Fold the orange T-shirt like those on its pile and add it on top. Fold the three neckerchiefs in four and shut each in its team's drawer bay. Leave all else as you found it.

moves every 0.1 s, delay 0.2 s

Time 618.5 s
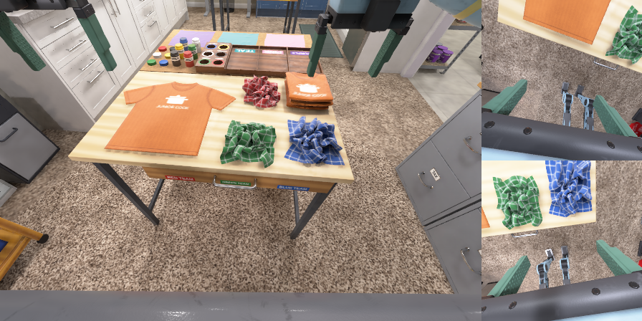C552 R549550342500600500600500500110e599528292 L432541329500600500600500500110e385520278 E500552

L500500500 E500515
E499537
E498554
E498553
hold
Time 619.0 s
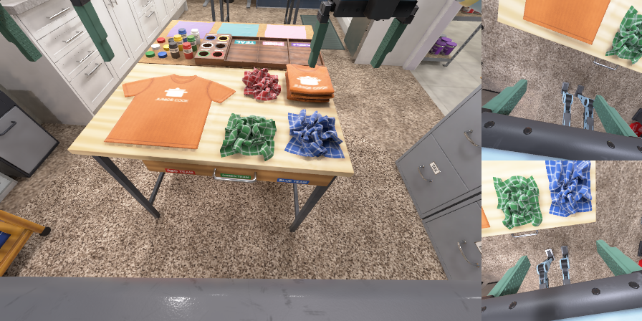C557 R549548343500600500600500500110e599526293 L432540330500600500600500500110e385519279 E500557

hold
hold
hold
hold
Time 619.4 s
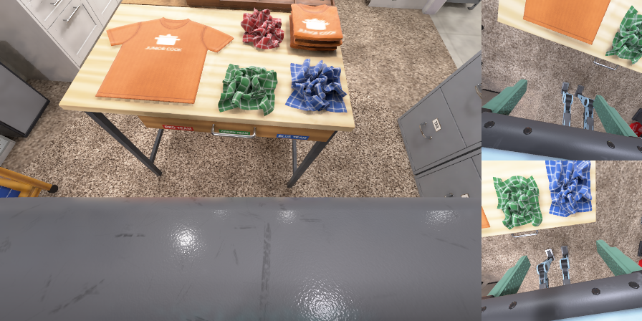C566 R548546345500600500600500501110e598523296 L431537332500600500600500501110e385516281 E500566

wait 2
E500495
E500477
E500456
E500446
E500457
